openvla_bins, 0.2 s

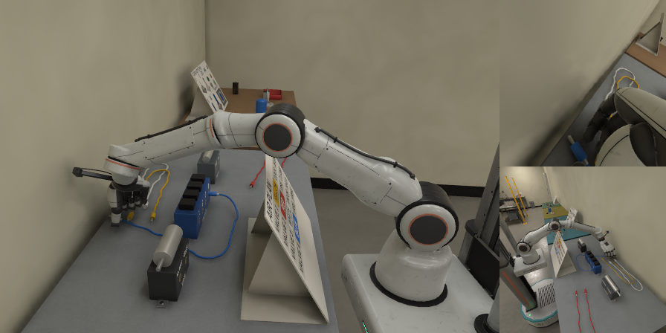R -403 161 1184, -20 90 38, -11 -41 91, 18, tips 24 39 155, 25 94 157, 9 62 105, -14 57 94, -30 56 84. Base. Camera 1509, 3 -91 -41

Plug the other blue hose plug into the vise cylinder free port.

128 131 129 128 128 128 34 128 128 128 128 128 128 128 128 128 128 128 128 128 128 128 128 128 128
